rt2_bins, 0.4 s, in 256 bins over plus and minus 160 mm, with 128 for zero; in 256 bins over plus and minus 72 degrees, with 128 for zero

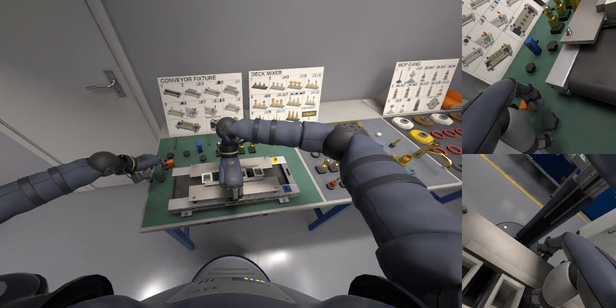R 395 -15 89, 0 2 -100, -99 -14 0, 53, tips 16 12 125, 24 81 125, 7 81 125, -10 43 56, -22 42 51. L 476 304 47, 0 0 -100, -88 48 0, 44, tips 15 -17 124, 24 -76 125, 6 -76 125, -10 -40 66, -22 -39 59. Base. Head 0 50. Camera 128 0 602, 64 0 -77, 0 -100 0

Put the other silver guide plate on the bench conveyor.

0 128 128 122 128 128 128 154 128 128 128 128 128 128 128 128 128 128 128 128 128 128 128 128 128 128 128 128 128 138 128 128 128 128 128 128 128 128 128 128 128 128 128 128 128 128 128 128 128 128
